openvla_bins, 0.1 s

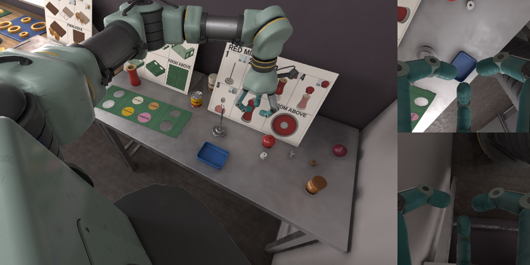R 271 484 499, 0 59 80, -61 -64 47, 27, tips 0 -26 131, 17 10 129, -17 10 129. L 176 -68 605, 8 67 74, 62 55 -56, 24, tips 0 25 131, 15 -9 128, -15 -9 128. Base. Camera 682, 0 -59 -81

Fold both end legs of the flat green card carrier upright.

129 129 128 128 128 128 71 128 128 128 129 129 128 127 129 128 129 129 127 128 128 128 71 128 128 128 129 128 128 127 128 128 127 132 129
